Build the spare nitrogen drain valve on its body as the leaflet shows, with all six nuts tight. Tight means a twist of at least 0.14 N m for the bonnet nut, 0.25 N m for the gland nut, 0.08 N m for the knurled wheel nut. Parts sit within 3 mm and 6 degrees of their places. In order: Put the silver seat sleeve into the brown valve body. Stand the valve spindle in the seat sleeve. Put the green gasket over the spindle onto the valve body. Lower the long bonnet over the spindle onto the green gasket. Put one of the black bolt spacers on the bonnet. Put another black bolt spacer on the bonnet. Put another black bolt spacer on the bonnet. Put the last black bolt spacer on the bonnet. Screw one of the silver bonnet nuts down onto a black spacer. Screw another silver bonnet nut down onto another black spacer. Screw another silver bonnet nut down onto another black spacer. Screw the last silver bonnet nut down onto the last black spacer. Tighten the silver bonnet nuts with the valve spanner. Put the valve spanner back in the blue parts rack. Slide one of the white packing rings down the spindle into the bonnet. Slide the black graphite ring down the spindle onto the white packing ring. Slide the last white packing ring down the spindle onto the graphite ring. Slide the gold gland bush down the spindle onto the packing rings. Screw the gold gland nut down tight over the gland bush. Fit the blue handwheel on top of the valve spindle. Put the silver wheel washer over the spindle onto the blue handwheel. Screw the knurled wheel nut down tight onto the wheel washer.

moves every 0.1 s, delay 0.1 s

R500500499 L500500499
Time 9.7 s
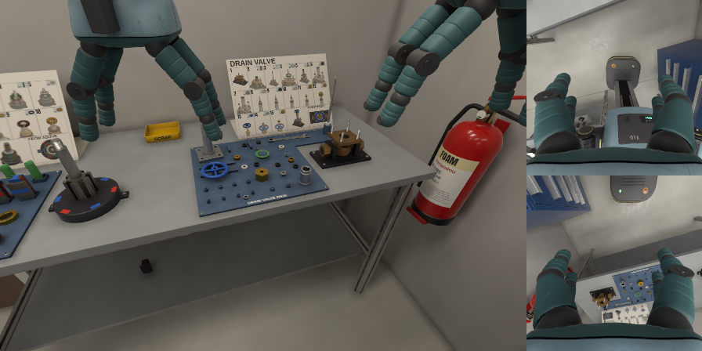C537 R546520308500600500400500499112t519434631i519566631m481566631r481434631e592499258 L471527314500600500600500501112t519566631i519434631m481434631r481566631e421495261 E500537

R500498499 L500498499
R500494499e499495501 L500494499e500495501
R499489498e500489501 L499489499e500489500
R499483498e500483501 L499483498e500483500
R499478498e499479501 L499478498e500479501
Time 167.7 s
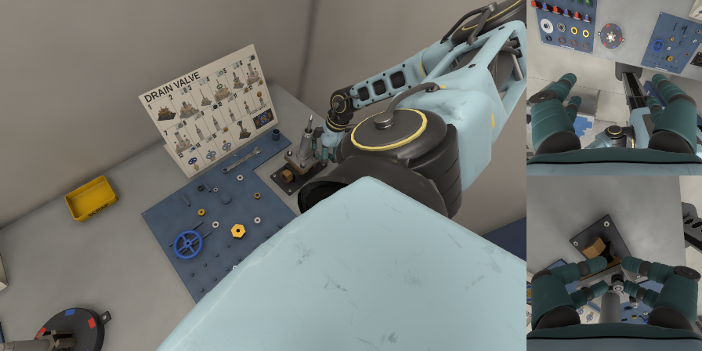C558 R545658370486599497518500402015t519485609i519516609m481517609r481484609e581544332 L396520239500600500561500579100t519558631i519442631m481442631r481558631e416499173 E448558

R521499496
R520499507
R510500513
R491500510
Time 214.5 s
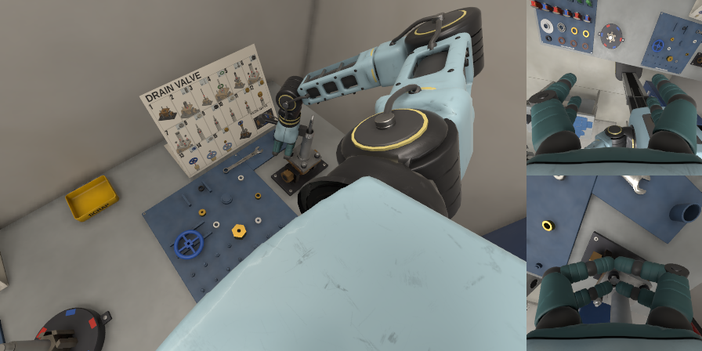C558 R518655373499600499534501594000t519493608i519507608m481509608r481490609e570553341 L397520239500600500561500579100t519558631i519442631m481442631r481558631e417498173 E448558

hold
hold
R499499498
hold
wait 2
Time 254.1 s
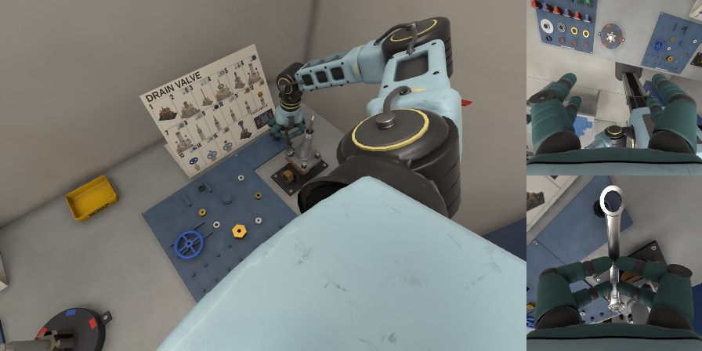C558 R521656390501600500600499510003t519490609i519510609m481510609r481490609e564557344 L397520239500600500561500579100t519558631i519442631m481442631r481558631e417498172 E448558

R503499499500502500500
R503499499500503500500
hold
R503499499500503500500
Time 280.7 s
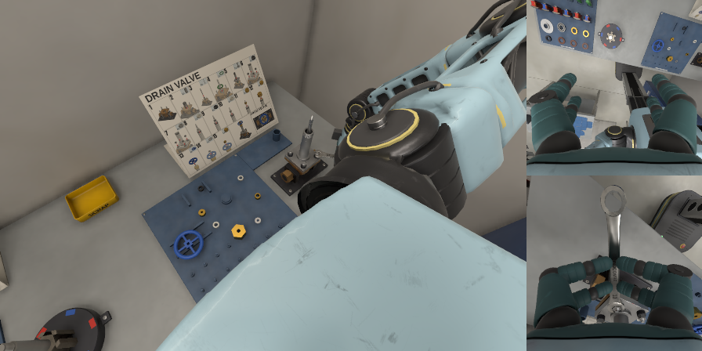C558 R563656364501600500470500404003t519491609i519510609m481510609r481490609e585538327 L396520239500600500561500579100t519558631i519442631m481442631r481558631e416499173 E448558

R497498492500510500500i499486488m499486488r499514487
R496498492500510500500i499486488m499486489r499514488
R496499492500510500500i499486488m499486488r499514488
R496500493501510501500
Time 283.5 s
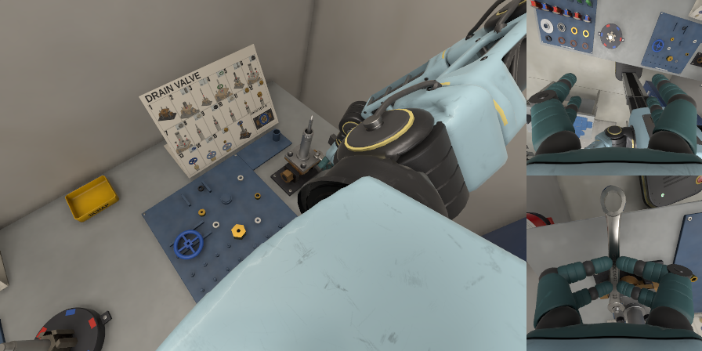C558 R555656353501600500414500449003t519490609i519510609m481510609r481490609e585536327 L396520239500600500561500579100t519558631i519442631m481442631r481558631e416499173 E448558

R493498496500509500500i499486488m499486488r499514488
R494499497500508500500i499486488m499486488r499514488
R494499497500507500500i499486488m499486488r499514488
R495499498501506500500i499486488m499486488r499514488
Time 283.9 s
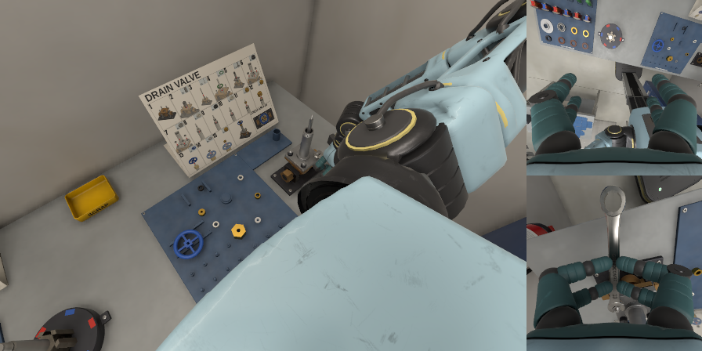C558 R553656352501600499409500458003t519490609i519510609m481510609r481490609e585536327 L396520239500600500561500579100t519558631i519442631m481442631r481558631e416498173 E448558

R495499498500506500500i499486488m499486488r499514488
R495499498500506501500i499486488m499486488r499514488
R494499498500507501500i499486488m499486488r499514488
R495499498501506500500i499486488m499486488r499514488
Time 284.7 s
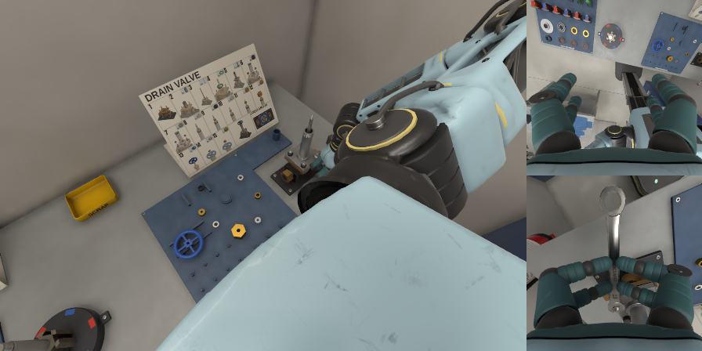C558 R551656351501600499405500469003t519490609i519510609m481510609r481490609e585537327 L396520239500600500561500579100t519558631i519442631m481442631r481558631e416498173 E448558

Ri499486488m499486488r499514488
R497499499500503500500i499486488m499486488r499514488
Ri499486488m499486488r499514488
R497499499500503500500i499486488m499486488r499514488
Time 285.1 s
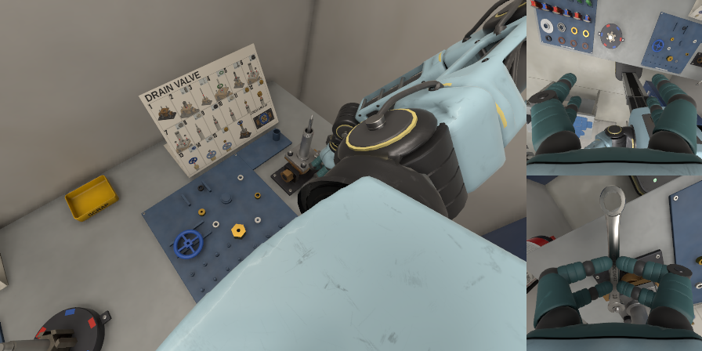C558 R550656351501600499404500471003t519490609i519510609m481510609r481490609e585537327 L396520239500600500561500579100t519558631i519442631m481442631r481558631e416498173 E448558

Ri499486488m499486488r499514488
R497499499501503500500i499486488m499486488r499514488
Ri499486488m499486488r499514488
R497499499500503500500i499486488m499486488r499514488
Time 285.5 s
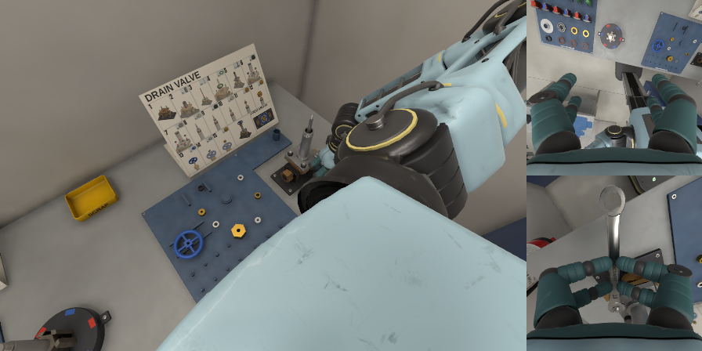C558 R550656351501600500404500473003t519490609i519510609m481510609r481490609e585537327 L396520239500600500561500579100t519558631i519442631m481442631r481558631e416498173 E448558

Ri499486488m499486488r499514488
Ri499486488m499486488r499514488
Ri499486488m499486488r499514488
Ri499486488m499486488r499514488
Ri499486488m499486488r499514488
Ri499486488m499486488r499514488
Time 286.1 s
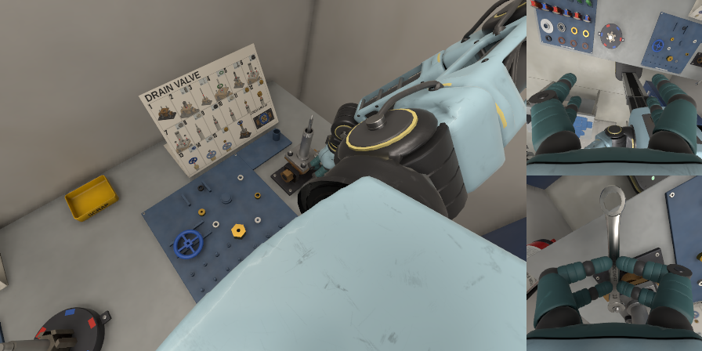C558 R550656351501600499403500475003t519490609i519510609m481510609r481490609e585537327 L396520239500600500561500579100t519558631i519442631m481442631r481558631e416498173 E448558

R500498500500498500500i499486488m499486488r499514488
R502498501500495500500i499486488m499486488r499514488
R502499501500495500500i499486488m499486488r499514488
Ri499486488m499486488r499514488
R500499500i499486488m499486488r499514488
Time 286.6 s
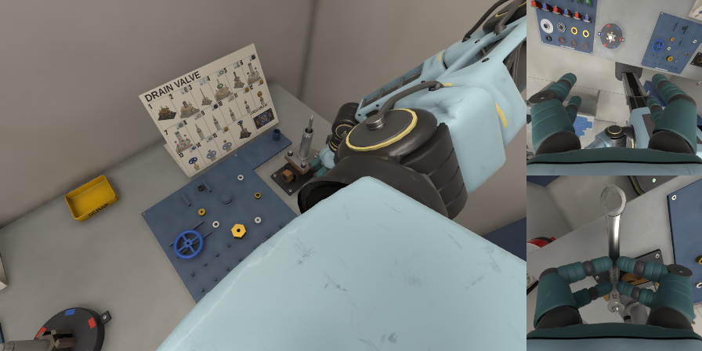C558 R550656351500600499404500471003t519490609i519510609m481510609r481490609e585537327 L396520239500600500561500579100t519558631i519442631m481442631r481558631e416498173 E448558

R500499500501499500500i499486488m499486488r499514488
Ri499486488m499486488r499514488
Ri499486488m499486488r499514488
Ri499487489m499487489r499513489
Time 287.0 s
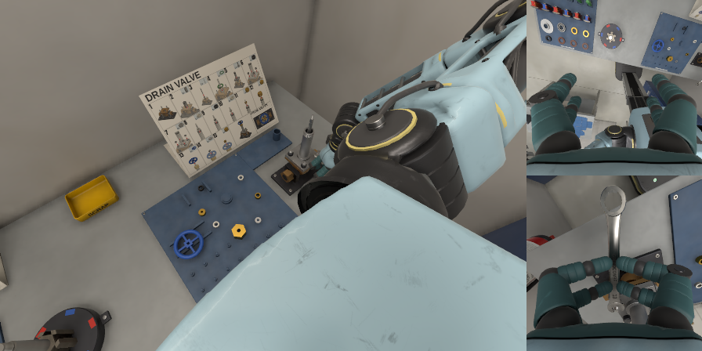C558 R550656351500600500405500470003t519490609i519510609m481510609r481490609e585537327 L397520239500600500561500579100t519558631i519442631m481442631r481558631e416498173 E448558

R501499496500501500500t500507494i499489491m499489491r499511491
R502499494t500506495i499491492m498490492r499510492
R505495488500501500500t500505496i498492493m498491493r498509493
R509489483i498492494m498492494r498508494
R515483478500495500500t500504497i498493495m498493495r498507495
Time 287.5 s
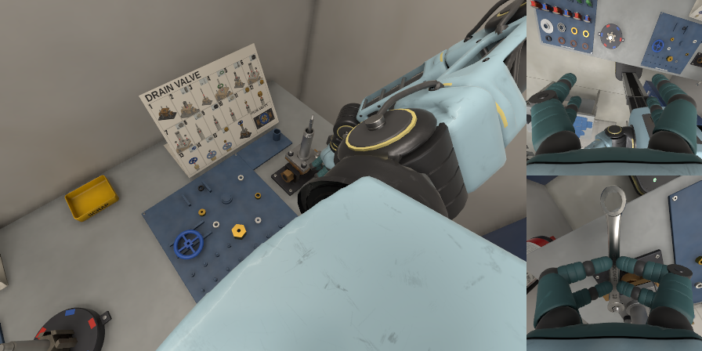C558 R552655349500600500404500471003t519491609i519510609m481510609r481490609e586535325 L397520239500600500561500579100t519558631i519442631m481442631r481558631e417498172 E448558

R519478477500488500500i498493495m498493495r498507495
R522479484500478500500i498494495m498494495r498506495
R523481495500469500500i498494495m498494495r498506495e503478484
R520488507500464500500t500504498i498494496m498494496r498506496e501486491
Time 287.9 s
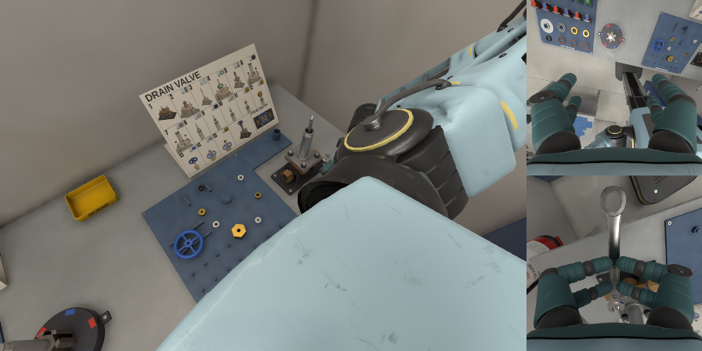C558 R558648343500600500411500455003t519491609i519510609m481510609r481490609e588526319 L397520239500600500561500579100t519558631i519442631m481442631r481558631e416498174 E448558

R515493516500462500500i498494496m498494496r498506496
R507501521500461500500i498494496m498494496r498506496
R499508522500461500500i498494496m498494496r498506496
R491516519500467500500i498494496m498494496r498506496
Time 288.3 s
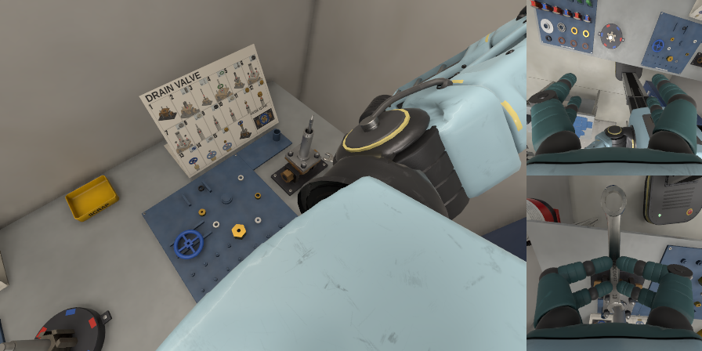C558 R563647349500600500441500419003t519491609i519510609m481510609r481490609e587526320 L397520239500600500561500579100t519558631i519442631m481442631r481558631e416498173 E448558

R485521514501476500500i498494496m498494496r498506496
R485519508501486499500i498494496m498494496r498506496
R488515503i498494496m498494496r498506496
R492509500i498494496m498494496r498506496
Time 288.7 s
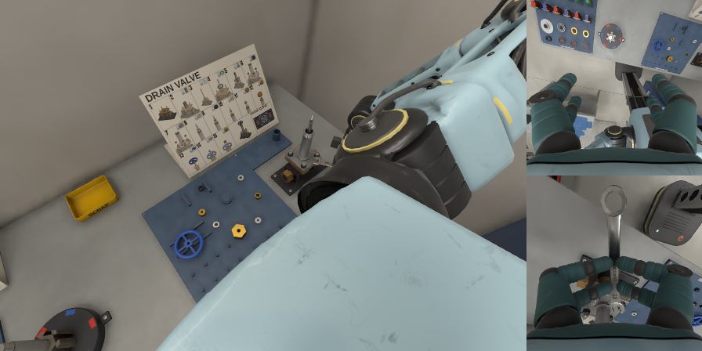C558 R558654354500600500466500406003t519491609i519510609m481510609r481490609e585533327 L397520239500600500561500579100t519558631i519442631m481442631r481558631e416498173 E448558

R496505498i498494496m498494496r498506496
R498502498i498494496m498494496r498506496
Ri498494496m498494496r498506496
Ri498494496m498494496r498506496
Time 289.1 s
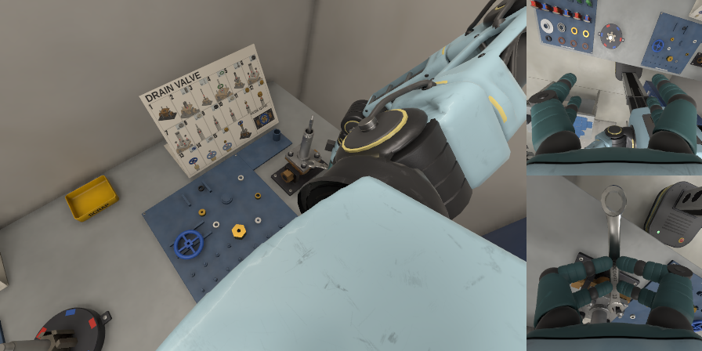C558 R556656354501600500466500406003t519491609i519510609m481510609r481490609e584534328 L397520239500600500561500579100t519558631i519442631m481442631r481558631e416498173 E448558

Ri498494496m498494496r498506496
Ri498494496m498494496r498506496
Ri498494496m498494496r498506496
Ri498494496m498494496r498506496
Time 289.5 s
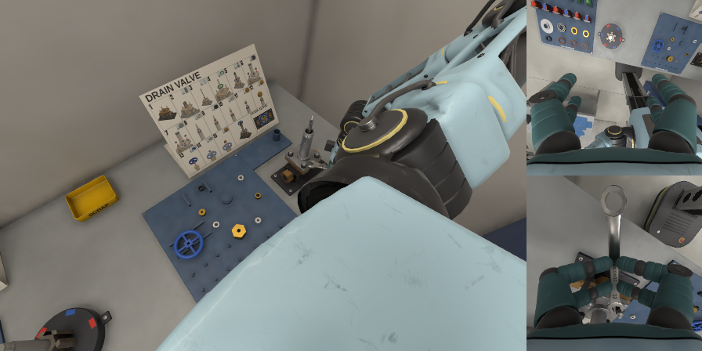C558 R556656354501600500466501406003t519491609i519510609m481510609r481490609e584534328 L397520239500600500561500579100t519558631i519442631m481442631r481558631e416498173 E448558

Ri498494496m498494496r498506496
Ri498494496m498494496r498506496
Ri498494496m498494496r498506496
Ri498494496m498494496r498506496
R502499501500497501500i498494496m498494496r498506496
R503499504500494501500i498494496m498494496r498506496
R505499507500490501500i498494496m498494496r498506496
R505499509500488501500i498494496m498494496r498506496
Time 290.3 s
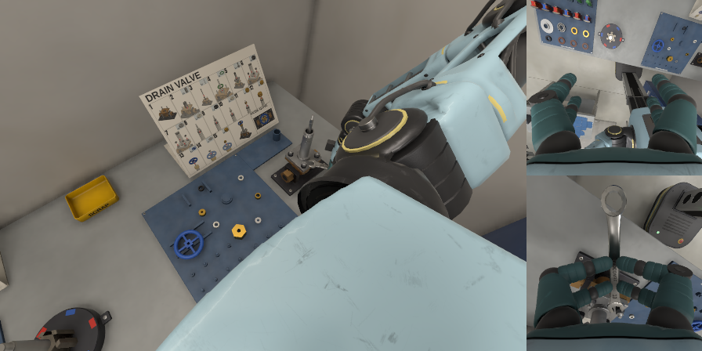C558 R557656355500600500471500404003t519491609i519510609m481510609r481490609e584534328 L397520239500600500561500579100t519558631i519442631m481442631r481558631e417498173 E448558

R504499507500490500500i498494496m498494496r498506496
R500499504500494500500i498494496m498494496r498506496
R498499502500497500500i498494496m498494496r498506496
R498499500500498500500i498494496m498494496r498506496
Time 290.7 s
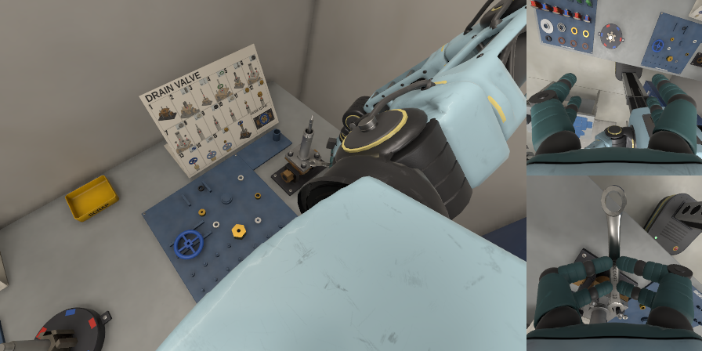C558 R558656358500600500481500402003t519491609i519510609m481510609r481490609e583535328 L397520239500600500561500579100t519558631i519442631m481442631r481558631e416498173 E448558

R499499499i498494496m498494496r498506496
Ri498494496m498494496r498506496
Ri498494496m498494496r498506496
R500499499i498494496m498494496r498506496
Ri498494496m498494496r498506496
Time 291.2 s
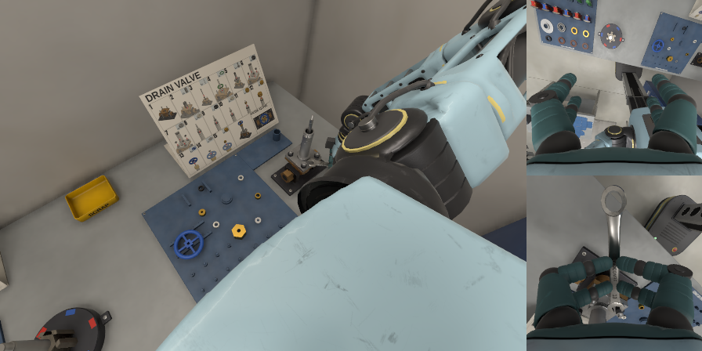C558 R557656358500600500483499402003t519491609i519510609m481510609r481490609e583535329 L397520239500600500561500579100t519558631i519442631m481442631r481558631e416498173 E448558

Ri498494496m498494496r498506496
Ri498494496m498494496r498506496
Ri498494496m498495496r498506496
Ri498494496m498495496r498506496
Rt500504497i498494496m498495496r498506496
Ri498494495m498494496r498505496
R501499497500501500500i498494495m498494496r498505496
R501499494500504500500i498494495m498494496r498505496
R502499492501507500500i498494496m498494496r498506496
R502499490501510500500i498494496m498494496r498506496
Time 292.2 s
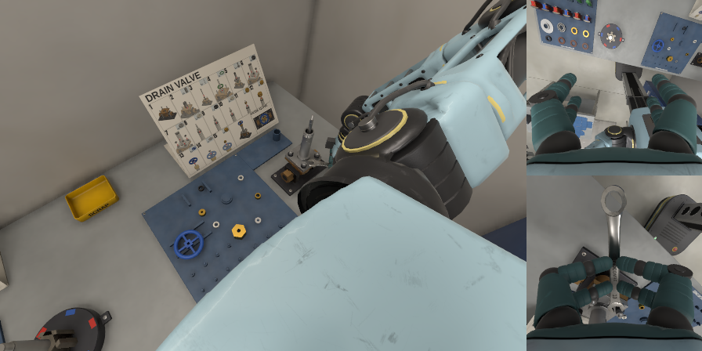C558 R557656357500600499480499402003t519491609i519510609m481510609r481490609e584535328 L397520239500600500561500579100t519558631i519442631m481442631r481558631e416498173 E448558

R501499491501509500500i498494496m498494496r498505496
R498499494i498494496m498494496r498505496
R497499496500503500500i498494495m498494496r498505496
R497499498i498494495m498495496r498505496
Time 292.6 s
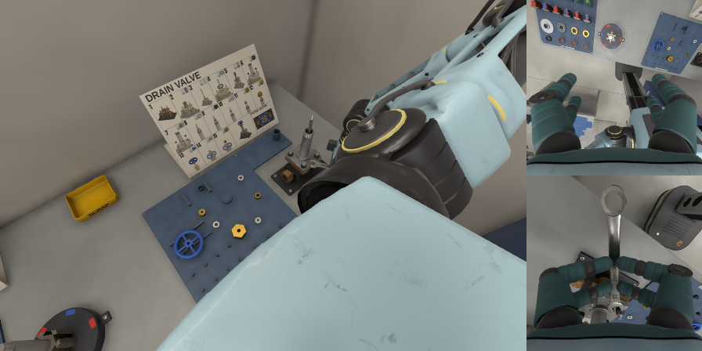C558 R557656355500600501471500404003t519491609i519510609m481510609r481490609e584534328 L397520239500600500561500579100t519558631i519442631m481442631r481558631e416498173 E448558

Ri498494496m498495497r498505496
R499499499i498494496m498495497r498505496
Ri498494496m498495497r498505496
Ri498494495m498494496r498505496
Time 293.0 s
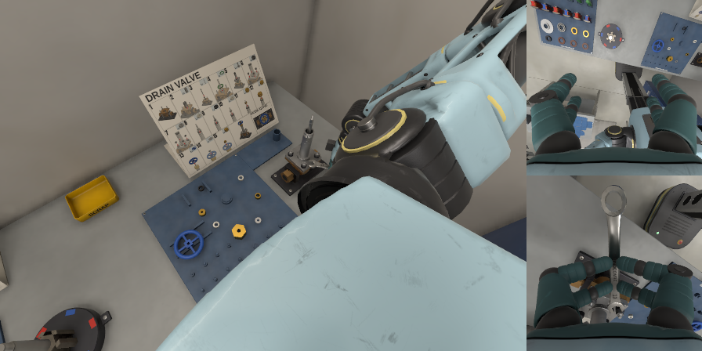C558 R557656355500600500470500405003t519491609i519510609m481510609r481490609e584534328 L397520239500600500561500579100t519558631i519442631m481442631r481558631e417498173 E448558

Ri498494495m498494496r498505496
Ri498494495m498494496r498505496
Ri498494495m498494496r498505496
Ri498494495m498494496r498505496
Ri498494495m498494496r498505496
Ri498494495m498494496r498505496
Ri498494495m498494496r498505496
R500499499500499500500i498494495m498494496r498505496
R501499502500496500500i498494495m498494496r498505496
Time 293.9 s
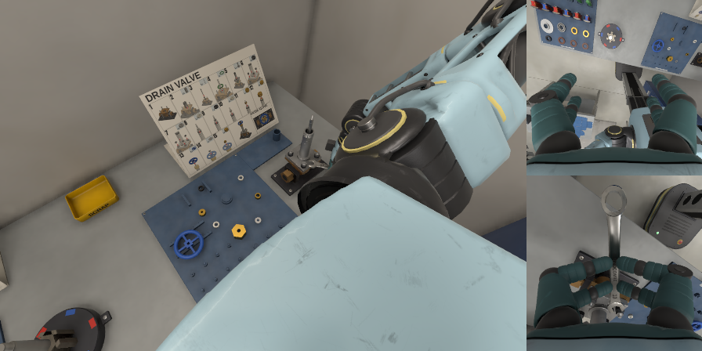C558 R557656355500600500470500405003t519491609i519510609m481510609r481490609e584534328 L397520239500600500561500579100t519558631i519442631m481442631r481558631e416498173 E448558

R503499506500492500500i498494495m498494496r498505496
R504499509500489500500i498494495m498494496r498505496
R503499508500490500500i498494495m498494496r498505496
R501499505500493500500i498494495m498494496r498505496
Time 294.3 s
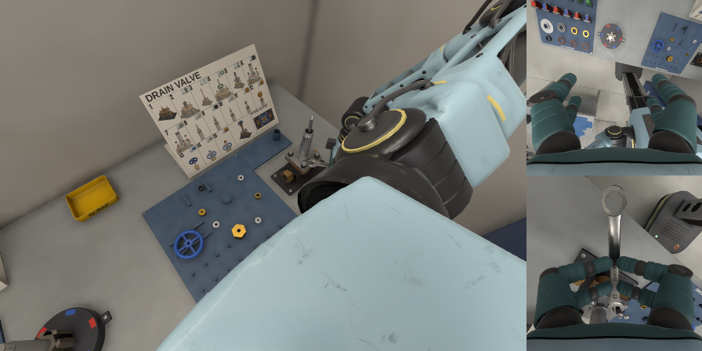C558 R558656358500600500481500402003t519491609i519510609m481510609r481490609e583535329 L397520239500600500561500579100t519558631i519442631m481442631r481558631e416498173 E448558

R499499501i498494495m498494496r498505496
R498499500501498500500i498494495m498494496r498505496
R498499499i498494495m498494496r498505496
Ri498494495m498494496r498505496
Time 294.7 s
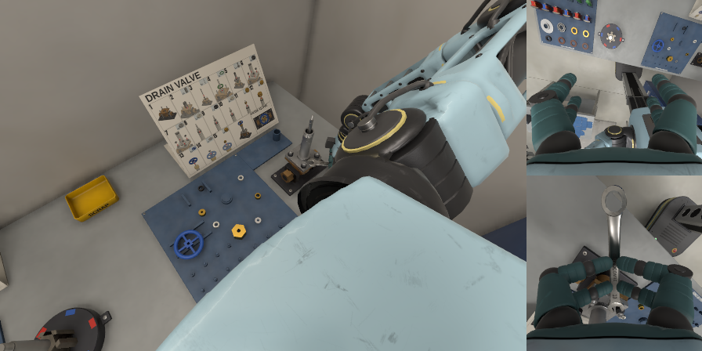C558 R557656358500600500485500401003t519491609i519510609m481510609r481490609e583535329 L397520239500600500561500579100t519558631i519442631m481442631r481558631e416498173 E448558

Ri498494495m498494496r498505496
Ri498494495m498494496r498505496
R500499499i498494495m498494496r498505496
Ri498494495m498494496r498505496
Ri498494495m498494496r498505496
Ri498494495m498494496r498505496
Ri498494495m498494496r498505496
Ri498494495m498494496r498505496
Ri498494495m498494496r498505496
R501499498500501500500i498494495m498494496r498505496
R501499495500504500500i498494495m498494496r498505496
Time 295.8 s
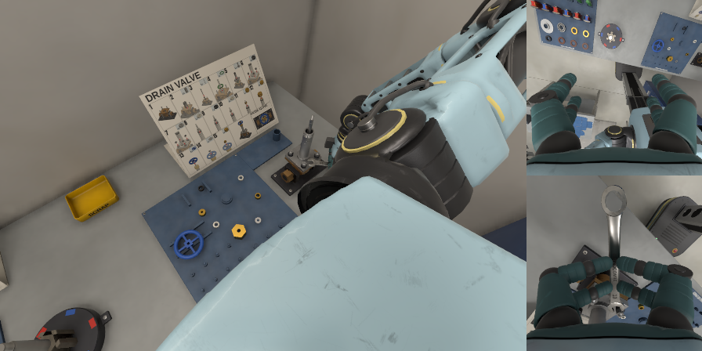C558 R557656358500600500484500401003t519491609i519510609m481510609r481490609e583535329 L397520239500600500561500579100t519558631i519442631m481442631r481558631e416498173 E448558

R502499492500507500500i498494495m498494496r498505496
R502499490500509500500i498494495m498494496r498505496
R502499491500508500500i498494495m498494496r498505496e503501497
R499499493499506500500i498494495m498494496r498505496
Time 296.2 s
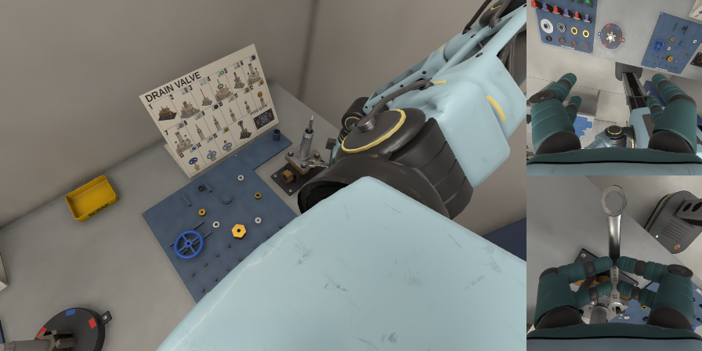C558 R558656356500600500475500403003t519491609i519510609m481510609r481490609e584535328 L397520239500600500561500579100t519558631i519442631m481442631r481558631e417498173 E448558

R497499496i498494495m498494496r498505496
R497500497500502500500i498494495m498494496r498505496
Ri498494495m498494496r498505496
Ri498494495m498494496r498505496
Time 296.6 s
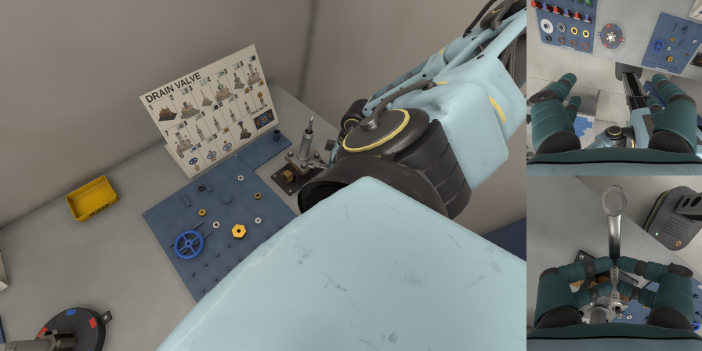C558 R557657355500600500472500404003t519491609i519510609m481510609r481490609e584535328 L396521239500600500561500579100t519558631i519442631m481442631r481558631e416499173 E448558

Ri498494495m498494496r498505496
Ri498494495m498494496r498505496
Ri498494495m498494496r498505496
Ri498494495m498494496r498505496
Ri498494495m498494496r498505496
Ri498494495m498494496r498505496
Ri498494495m498494496r498505496
R501498500500499500500i498494495m498494496r498505496
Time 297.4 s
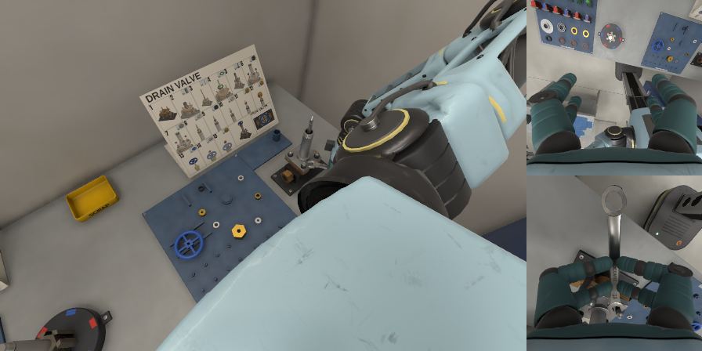C558 R557657355500600500472500404003t519491609i519510609m481510609r481490609e584535328 L397521239500600500561500579100t519558631i519442631m481442631r481558631e416499173 E448558

R502498502500496500500i498494495m498494496r498505496
R503498506500492500500i498494495m498494496r498505496
R504499508500490500500i498494495m498494496r498505496
R504499508500490500500i498494495m498494496r498505496
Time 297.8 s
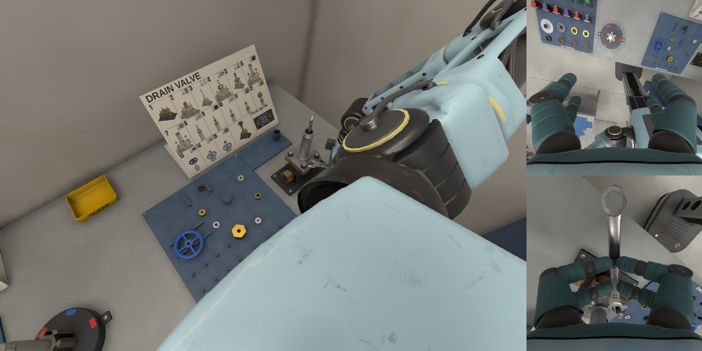C558 R557656357500600499479499402003t519491609i519510609m481510609r481490609e584536328 L397521239500600500561500579100t519558631i519442631m481442631r481558631e416499173 E448558

R501499504i498494495m498494496r498505496
R499499502501496500500i498494495m498494496r498505496
R498499500i498494495m498494496r498505496
R498499500i498494495m498494496r498505496
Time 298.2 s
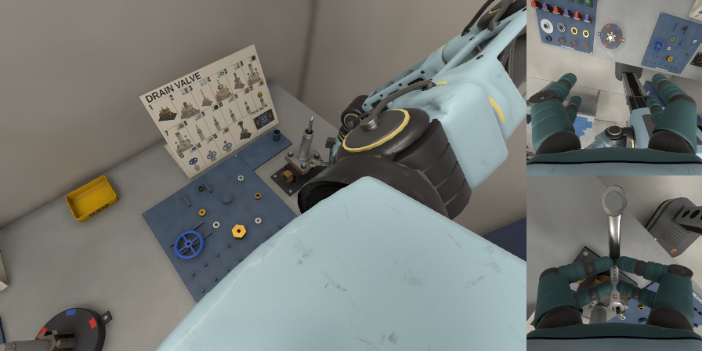C558 R557656359500600500486500401003t519491609i519510609m481510609r481490609e584536329 L397521239500600500561500579100t519558631i519442631m481442631r481558631e416499173 E448558

R498499499500499500500i498494495m498494496r498505496
Ri498494495m498494496r498505496
Ri498494495m498494496r498505496
Ri498494495m498494496r498505496
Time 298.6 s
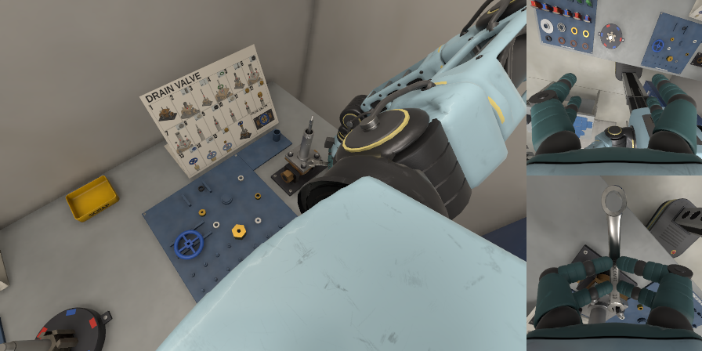C558 R557656359500600500487500401003t519491609i519510609m481510609r481490609e584536329 L397521239500600500561500579100t519558631i519442631m481442631r481558631e416499173 E448558

Ri498494495m498494496r498505496
Ri498494495m498494496r498505496
Ri498494495m498494496r498505496
Ri498494495m498494496r498505496
Ri498494495m498494496r498505496
Ri498494495m498494496r498505496
R501499498500501500500i498494495m498494496r498505496
R501499495500504500500i498494495m498494496r498505496
R502499493500506500500i498494495m498494496r498505496
R502499491500508500500i498494495m498494496r498505496
R502499491500509500500i498494495m498494496r498505496
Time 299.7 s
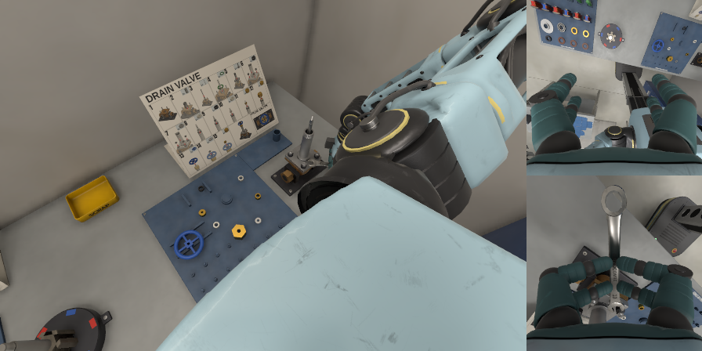C558 R557657358500600500482500402003t519491609i519510609m481510609r481490609e584536328 L397521239500600500561500579100t519558631i519442631m481442631r481558631e416499173 E448558

R500499493500507500500i498494495m498494496r498505496
R498499495500505500500i498494495m498494496r498505496
R497499497i498494495m498494496r498505496
Ri498494495m498494496r498505496
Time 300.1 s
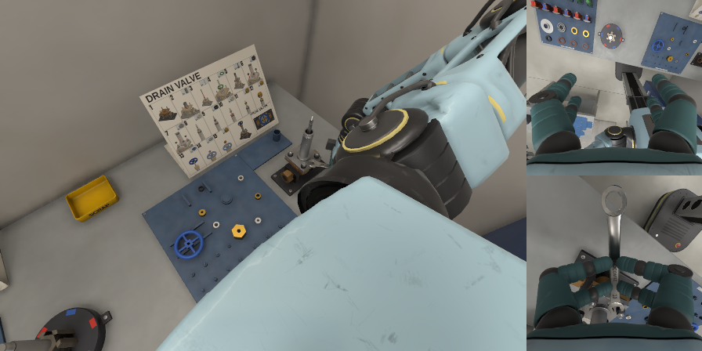C558 R557656356500600500474500404003t519491609i519510609m481510609r481490609e584535328 L397521239500600500561500579100t519558631i519442631m481442631r481558631e416499173 E448558

Ri498494495m498494496r498505496
Ri498494495m498494496r498505496
Ri498494495m498494496r498505496
Ri498494495m498494496r498505496
Ri498494495m498494496r498505496
Ri498494495m498494496r498505496
